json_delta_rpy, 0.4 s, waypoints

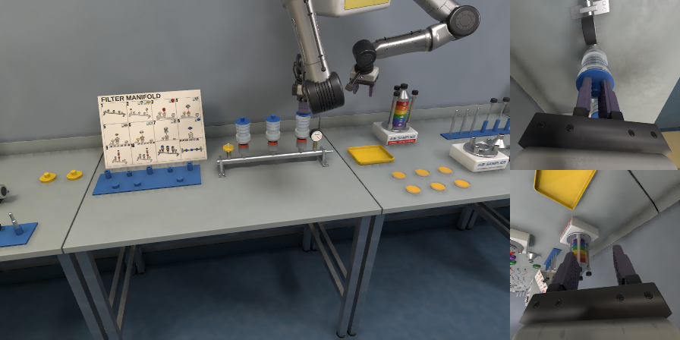R -10 -209 287, 9 -41 -91, 98 21 0, 53. L 108 23 241, 0 0 -100, -58 82 0, 15. Base. Camera -655 1032 732, 61 -59 -52, -70 -71 -1

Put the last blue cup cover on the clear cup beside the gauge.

{"right": {"position": {"x": -0.1, "y": 0.0, "z": 0.1}}, "left": {"position": {"x": 0.6, "y": 0.1, "z": -3.3}, "rotation": {"roll": 0.0, "pitch": 0.0, "yaw": 0.1}, "grip": 0.00}}
